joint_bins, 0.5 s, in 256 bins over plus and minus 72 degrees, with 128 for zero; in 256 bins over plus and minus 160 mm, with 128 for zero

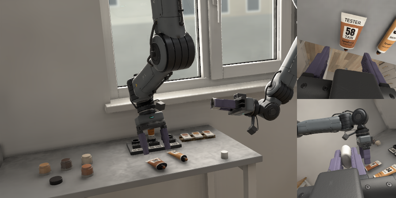R joints -15 34 -62 74 2 67 27, 139 -57 957, 39 89 23, 88 -28 -39, 22. L joints -10 0 -12 79 -27 -94 28, 229 153 827, -40 8 -91, -21 -98 0, 72. Torso joints 666. Base. Camera -583 739 1211, 80 -56 -20, -59 -81 -8

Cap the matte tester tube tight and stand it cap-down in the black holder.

128 128 128 128 128 128 128 0 132 130 124 118 130 135 129 195 128 128 128 128
